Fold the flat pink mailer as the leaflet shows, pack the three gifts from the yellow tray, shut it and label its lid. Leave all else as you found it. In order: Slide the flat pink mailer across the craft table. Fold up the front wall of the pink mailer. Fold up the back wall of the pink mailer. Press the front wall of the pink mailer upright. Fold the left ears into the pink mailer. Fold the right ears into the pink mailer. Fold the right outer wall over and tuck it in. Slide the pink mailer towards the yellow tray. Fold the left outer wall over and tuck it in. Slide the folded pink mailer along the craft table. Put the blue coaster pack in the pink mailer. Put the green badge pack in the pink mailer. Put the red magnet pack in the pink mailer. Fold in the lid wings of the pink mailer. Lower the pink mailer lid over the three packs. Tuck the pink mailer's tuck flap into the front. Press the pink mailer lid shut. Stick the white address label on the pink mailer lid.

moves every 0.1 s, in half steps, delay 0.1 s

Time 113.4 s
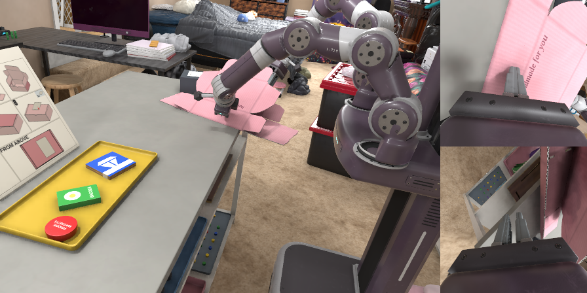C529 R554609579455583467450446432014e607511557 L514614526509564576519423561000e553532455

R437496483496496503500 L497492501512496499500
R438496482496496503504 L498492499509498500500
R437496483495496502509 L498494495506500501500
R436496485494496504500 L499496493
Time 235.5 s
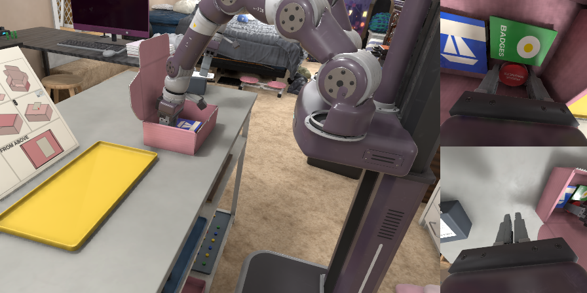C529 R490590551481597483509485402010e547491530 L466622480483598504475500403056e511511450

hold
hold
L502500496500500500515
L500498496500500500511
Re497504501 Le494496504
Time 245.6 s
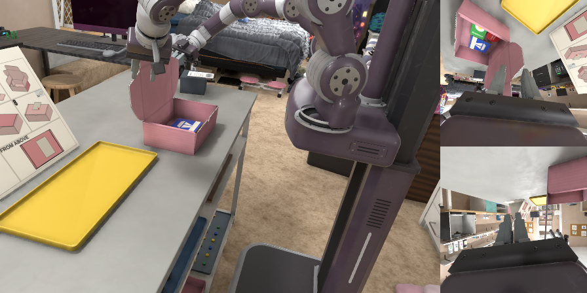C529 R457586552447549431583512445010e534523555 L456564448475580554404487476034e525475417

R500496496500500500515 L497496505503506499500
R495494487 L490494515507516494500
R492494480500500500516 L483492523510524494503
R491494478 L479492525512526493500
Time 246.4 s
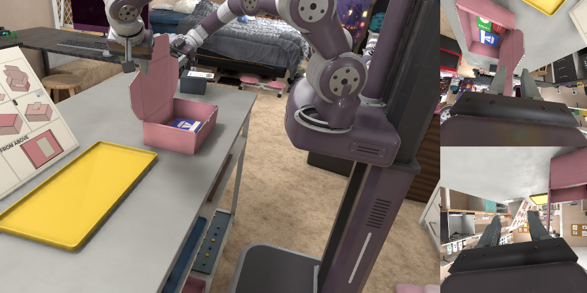C529 R454585546447549431583512445056e533521552 L450562456498574567400495502033e511484417

R500502480 L491500533514526489500
R502504481 L501522545515524483500
R502504486 L510536549512518484500
L513538548507508490500
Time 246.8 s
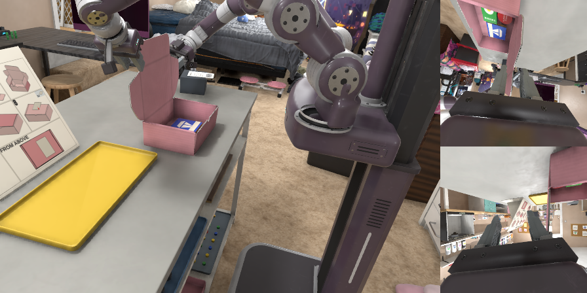C529 R453586542447549431583512445056e532520549 L448563463519567572402504522030e500496420

L515534543
L516528536
L512520526
hold
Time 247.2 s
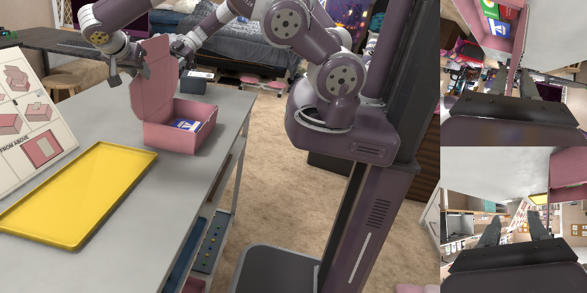C529 R453586541447549431583512445056e532520549 L450571473524564573404508525030e497501424

L502500501
L501498498
hold
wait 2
L502498501
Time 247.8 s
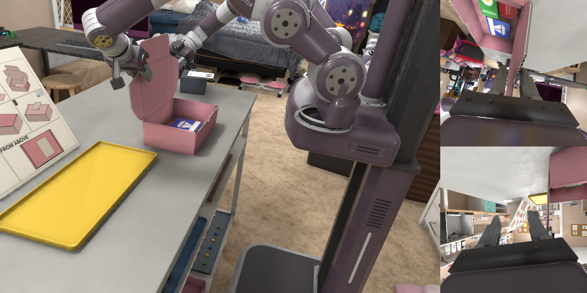C529 R453586541447549431583512445056e532520549 L451572475524564573404507525030e497501425

hold
hold
hold
L503498499502500501470
hold
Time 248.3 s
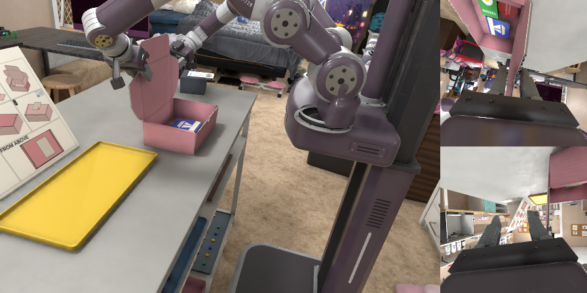C529 R453586541447549431583512445056e532520549 L451572475524564573404507525030e497501425

hold
hold
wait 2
R516498494
R529498490
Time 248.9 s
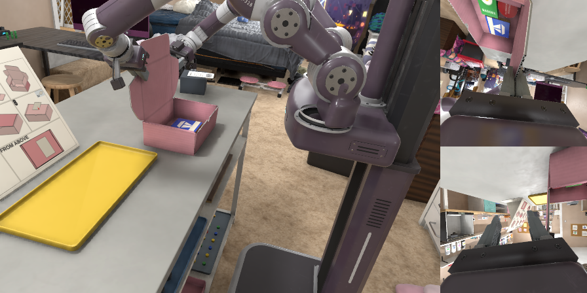C529 R453586541447549431583512445056e532520549 L451572475524564573403507525007e497501425

R532498489500498500500
R531498490499494497500
R530498488497492496500
R528498482499494497500
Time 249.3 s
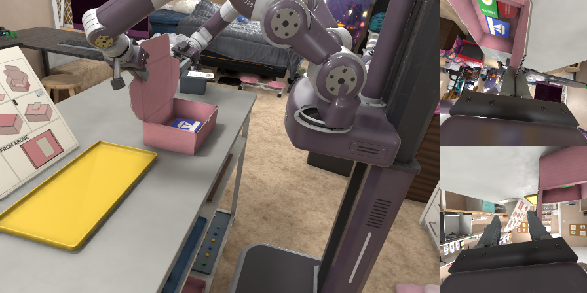C529 R459586539448549430584511446056e535516549 L451572475524564573403507525007e497501425

R526498479500494496500
R522498477498492495500
R517500479497492496500
R512500479499492497500 L502498501500498500500
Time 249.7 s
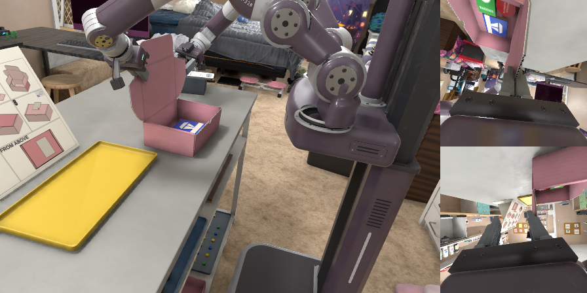C529 R464586535453550427586508450056e536514548 L451572475524564573404507526007e497502425

R512498475500492496500
R513498468498492495500
R508498464496490494500
R505498462496490494500
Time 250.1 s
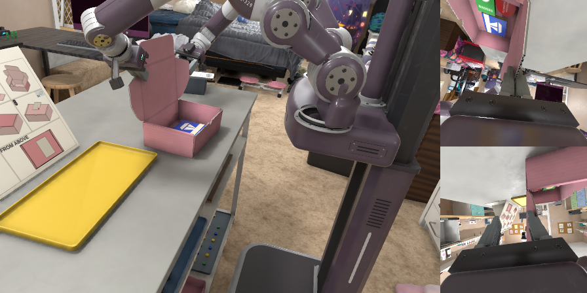C529 R467586532459550424590505456056e535513546 L450572474525564573404507526007e497502425

R504498464496490494500 L502498505
R499498464496490494500
R494500466496488494500
R494500466496488494497
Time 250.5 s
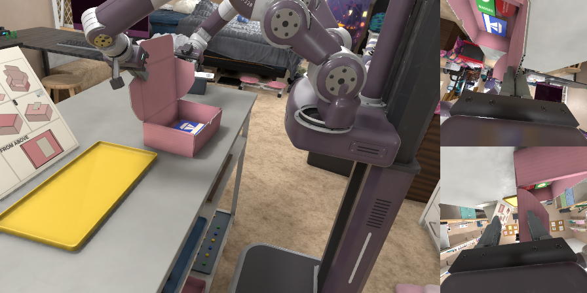C529 R468586524469550419593500464056e533514544 L451572474524564573404507525007e497501425

R498502468499490493500
R501502470499490493497
R503502479
R502500490500498500497
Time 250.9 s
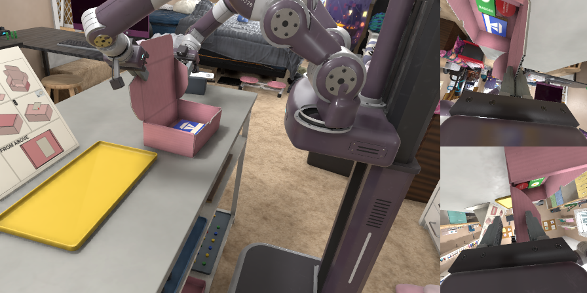C529 R467587518479550416596494473050e529517541 L451572474524564573404507526007e497501425

R502498496
R501498498500500500497
hold
hold
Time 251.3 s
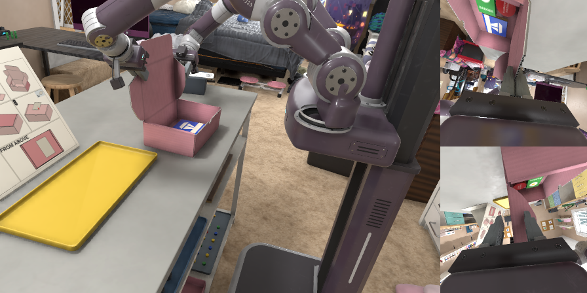C529 R467587517480550416596494474044e529517541 L451572475524564573404507525007e497501425

R502498492497504496497
R502500486496506494497
R498500486498504495497
R494498490
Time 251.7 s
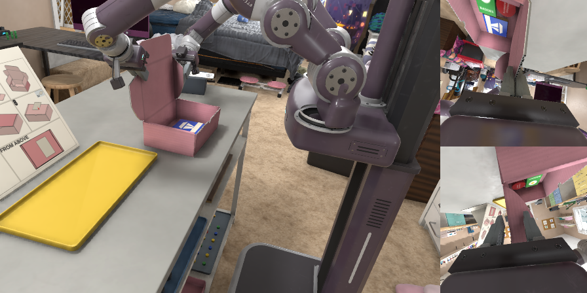C529 R468587516480550415596491472041e529517540 L451572475524564573403507525007e497501425

R491498496500500500497
R490500498
R494500499500500500497
hold
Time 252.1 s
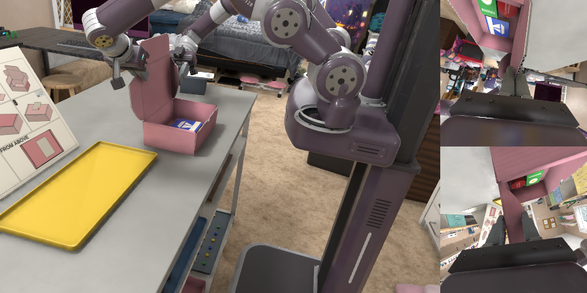C529 R466587514481550415595490472036e527518540 L450572475523564573403507525007e497501425

R500496500500502500497
hold
R501498498499500502497
hold
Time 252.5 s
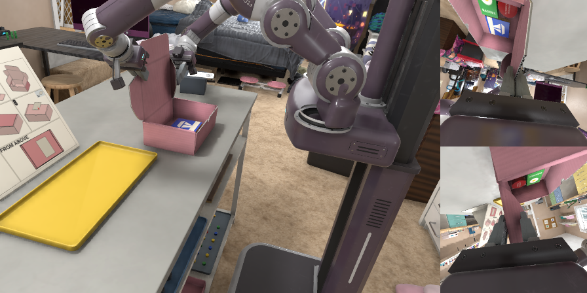C529 R465587515480550415595489472030e527518540 L451572475524564573403507525007e497501425

R503498499500500500497
hold
R503498499500502500497
R501498498500502500494 L503498499498500499521
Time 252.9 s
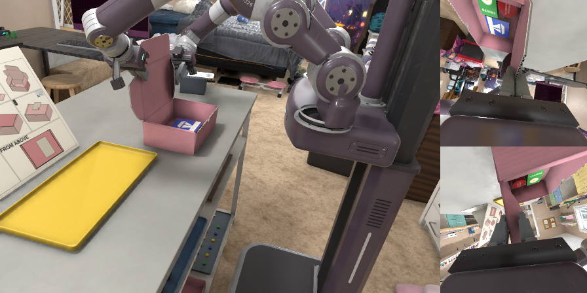C529 R465587515481549415595490472025e527518540 L451572475524564573403507525007e497501425

R503498499502500501494
R503498499502500501494
R501498498500500500494
R501498498500500500495 L499492493
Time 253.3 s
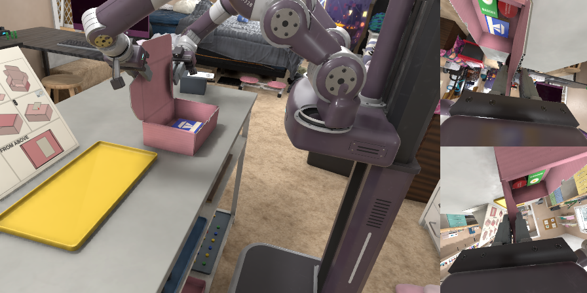C529 R465587514480550416595490472014e527518540 L451572475524564573404508525028e497501425

R503498499499500502496 L495478478
R503498499499500502497 L489466462502500501496
L482456454
L472462456501498503504
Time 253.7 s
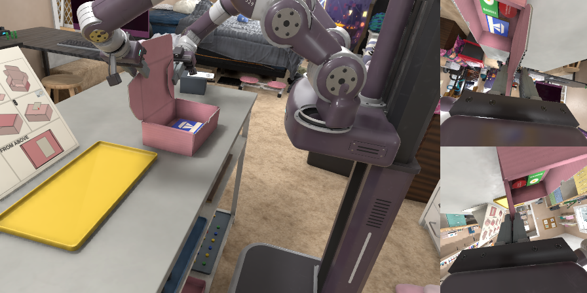C529 R465587514480549415596490472007e527518540 L449568470524564573403507525023e497500423

L458482471506492512500
L448500484511486519506
L443508489512484521500
L448520484513484519515
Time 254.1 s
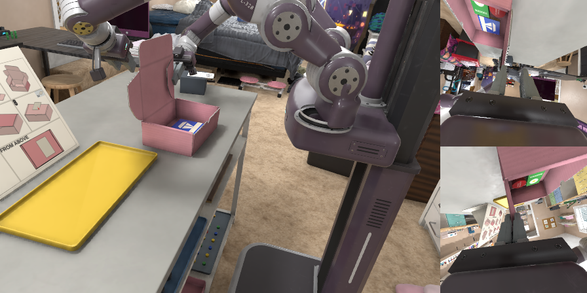C529 R465587514480549415596490472007e527518540 L440564463515562577402499520030e496502418

L465544477515480511500
L478566467515476505515
L481574465516474503500
L489570472514478502500
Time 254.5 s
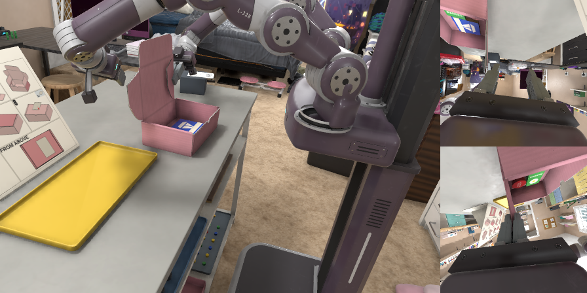C529 R465587514480549415596490472007e527518540 L431573458498554584401489505060e493508413

L502560492
R502498501 L511546505
L508522506
hold
